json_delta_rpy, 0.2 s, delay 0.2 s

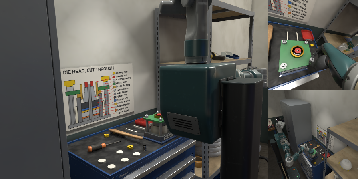R 410 -382 156, 11 14 -98, 80 -59 1, 3, tips 15 35 124, 16 62 125, 7 45 63, -10 43 56, -22 41 51. Base. Camera -296 634 496, 69 -70 -16, -72 -70 -4

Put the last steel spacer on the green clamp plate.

{"arm": {"position": {"x": 0.2, "y": -0.3, "z": -7.9}, "grip": 0.00}}
